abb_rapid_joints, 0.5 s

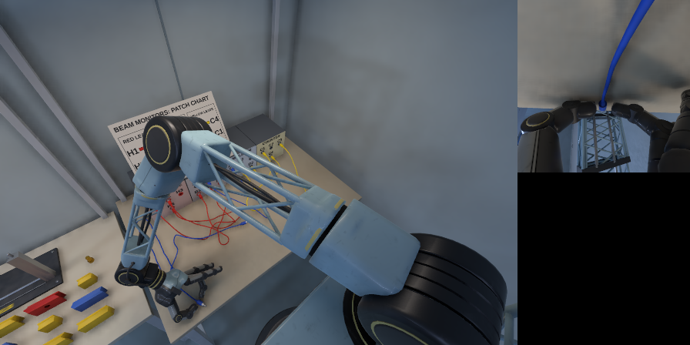R joints -9 85 31 89 137 -62 -47, 446 248 10, -53 -36 -77, 40 -91 15, 23, tips 0 -24 157, 30 125 156, 0 22 160, -30 125 157. Torso joints 818. Camera 142 217 952, 51 -42 -75, -64 -77 0
MoveAbsJ [-9.2,85.1,30.7,89.5,137.1,-61.8,-47.2], vmax, fine, tool0;
g_MoveTo 22.7;
Set_thumb [0.0,-23.6,157.0];
Set_index [30.3,125.0,156.3];
Set_middle [0.0,22.4,160.1];
Set_ring [-30.3,124.8,157.0];
Set_torso [817.9];

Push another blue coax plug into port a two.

MoveAbsJ [-9.3,85.2,30.6,89.4,137.1,-61.7,-47.0], vmax, fine, tool0;
g_MoveTo 11.3;
Set_thumb [0.0,-18.4,158.2];
Set_middle [0.0,14.8,160.2];
Set_ring [-30.3,124.9,156.8];
